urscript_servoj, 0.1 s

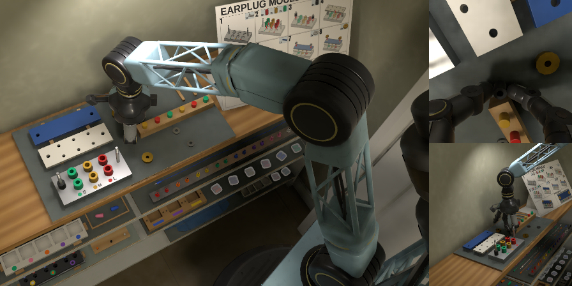R joints -5 22 4 101 -2 57 54, 688 88 36, 0 0 -100, 71 -71 0, 17, tips 0 -22 175, 30 122 159, 0 19 178, -30 125 157. Torso joints 261. Camera 187 508 1108, 25 -44 -86, -74 -66 12
servoj([-0.0821, 0.3803, 0.0707, 1.7689, -0.0297, 0.9943, 0.9464])
rq_move(226)
set_thumb([0.000, -0.022, 0.175])
set_index([0.030, 0.122, 0.159])
set_middle([0.000, 0.019, 0.178])
set_ring([-0.030, 0.125, 0.157])
set_torso([0.261])

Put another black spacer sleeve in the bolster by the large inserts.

rq_move(235)
set_thumb([0.000, -0.020, 0.175])
set_index([0.030, 0.124, 0.157])
set_middle([0.000, 0.015, 0.177])
set_ring([-0.030, 0.124, 0.158])
